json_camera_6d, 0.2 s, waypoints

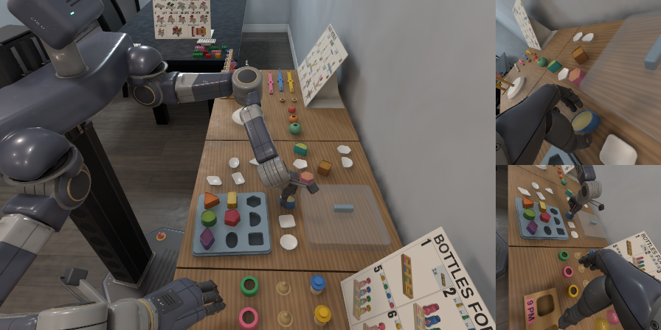R -116 273 510, 2 73 68, 68 -51 53, 96, tips 15 -12 123, 21 106 124, 4 106 125, -13 107 122, -28 104 102. L 131 104 934, 1 73 68, -45 62 -65, 50, tips 15 -14 125, 24 -79 125, 6 -79 125, -10 -40 66, -22 -40 59. Camera 759, -2 -73 -68
{"right": {"position": [-0.116, 0.273, 0.510], "rotation": [-0.730, -0.457, 0.509, 0.683, -0.506, 0.526], "gripper": 0.096, "thumb": [0.015, -0.012, 0.123], "index": [0.021, 0.106, 0.124], "middle": [0.004, 0.106, 0.125], "ring": [-0.013, 0.107, 0.122], "little": [-0.028, 0.104, 0.102]}, "left": {"position": [0.131, 0.104, 0.934], "rotation": [0.895, 0.298, -0.333, -0.447, 0.615, -0.650], "gripper": 0.050, "thumb": [0.015, -0.014, 0.125], "index": [0.024, -0.079, 0.125], "middle": [0.006, -0.079, 0.125], "ring": [-0.010, -0.040, 0.066], "little": [-0.022, -0.040, 0.059]}}

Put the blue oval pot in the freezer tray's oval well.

{"right": {"position": [-0.116, 0.274, 0.510], "rotation": [-0.730, -0.456, 0.509, 0.683, -0.506, 0.527], "gripper": 0.096, "thumb": [0.015, -0.012, 0.123], "index": [0.021, 0.106, 0.124], "middle": [0.004, 0.106, 0.125], "ring": [-0.013, 0.107, 0.122], "little": [-0.028, 0.104, 0.102]}, "left": {"position": [0.131, 0.110, 0.939], "rotation": [0.894, 0.295, -0.336, -0.447, 0.614, -0.650], "gripper": 0.050, "thumb": [0.015, -0.014, 0.125], "index": [0.024, -0.079, 0.125], "middle": [0.006, -0.079, 0.125], "ring": [-0.010, -0.040, 0.066], "little": [-0.022, -0.040, 0.060]}}
